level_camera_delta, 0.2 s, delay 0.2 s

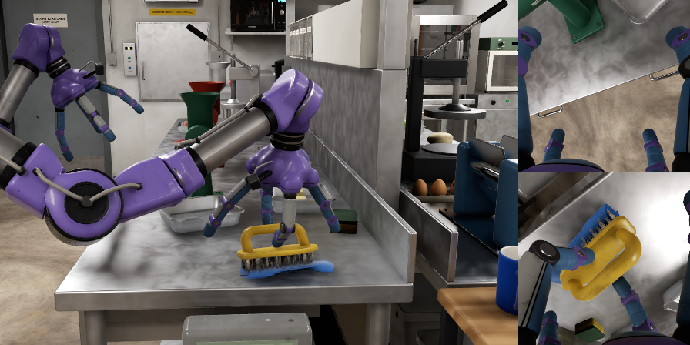R 28 347 1017, -12 97 19, -26 -22 94, 43, tips 0 -30 178, 126 0 171, 0 32 177, -130 0 170. L -411 217 1444, 49 85 16, 39 -5 -92, 195, tips 0 110 179, 110 0 179, 0 -110 179, -110 0 179. Camera 1308, 0 22 98, 100 0 0

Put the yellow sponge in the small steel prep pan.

R500500500500500500502t500498500i519500487m500500502r485500488 L500500500
